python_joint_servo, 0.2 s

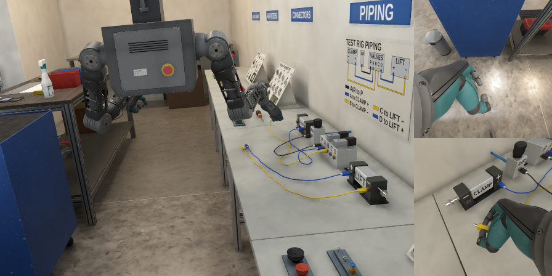R joints 15 14 15 79 -19 -83 136, 538 -553 868, 61 -16 -78, -67 -64 -39, 3, tips 18 33 106, 18 59 107, 7 45 63, -10 42 56. L joints 16 15 -25 115 -1 -115 145, 507 195 990, 53 -27 -80, 28 -84 47, 13, tips 17 -27 106, 17 -67 108, 6 -44 74, -10 -41 66. Torso joints 460. Base. Camera -1489 -251 1447, 95 5 -31, 2 -100 -9
right.servo_j([0.256, 0.244, 0.265, 1.387, -0.324, -1.449, 2.368])
right.gripper.move(0.003)
right.move_thumb(0.018, 0.033, 0.106)
right.move_index(0.018, 0.059, 0.107)
right.move_middle(0.007, 0.045, 0.063)
right.move_ring(-0.010, 0.042, 0.056)
left.servo_j([0.271, 0.270, -0.443, 2.000, -0.019, -2.008, 2.525])
left.gripper.move(0.013)
left.move_thumb(0.017, -0.027, 0.106)
left.move_index(0.017, -0.067, 0.108)
left.move_middle(0.006, -0.044, 0.074)
left.move_ring(-0.010, -0.041, 0.066)
torso.move(0.460)
base.move(0.000, 0.000, 0.000)

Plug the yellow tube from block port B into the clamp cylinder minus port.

right.servo_j([0.305, 0.225, 0.321, 1.327, -0.341, -1.468, 2.468])
right.gripper.move(0.000)
right.move_thumb(0.018, 0.041, 0.102)
right.move_index(0.020, 0.050, 0.104)
left.move_thumb(0.018, -0.027, 0.106)
left.move_index(0.018, -0.067, 0.108)
